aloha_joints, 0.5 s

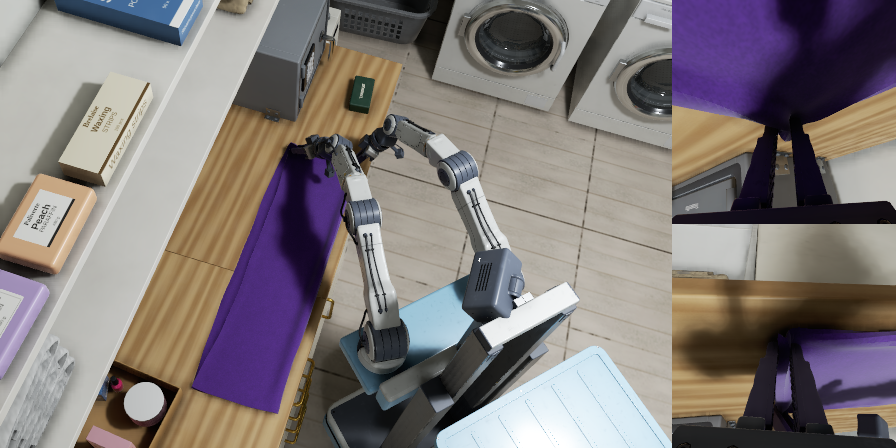R joints -2 51 71 32 48 -61, 878 -67 858, 22 40 -89, -70 70 14, 12. L joints -17 66 47 -39 37 49, 1005 65 859, 63 21 -75, -17 98 12, 13. Torso joints 619. Camera -146 737 2822, 38 -29 -88, -48 -87 8
[-0.289, 1.148, 0.825, -0.673, 0.652, 0.854, 0.17, -0.037, 0.892, 1.236, 0.561, 0.834, -1.067, 0.15, 0.619]

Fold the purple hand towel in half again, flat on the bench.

[-0.272, 1.125, 0.877, -0.687, 0.618, 0.864, 0.08, -0.052, 0.873, 1.278, 0.561, 0.808, -1.061, 0.06, 0.619]
